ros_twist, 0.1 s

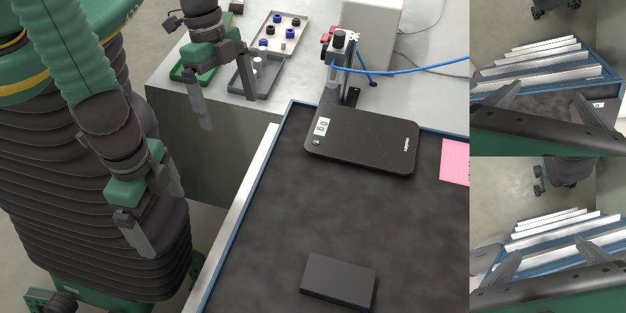R 392 -298 226, 15 15 -98, -1 99 15, 110. L 418 -43 275, 31 -14 -94, 43 90 0, 110. Camera 682 -762 891, -24 68 -70, 94 33 0

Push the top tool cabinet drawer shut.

finished: true
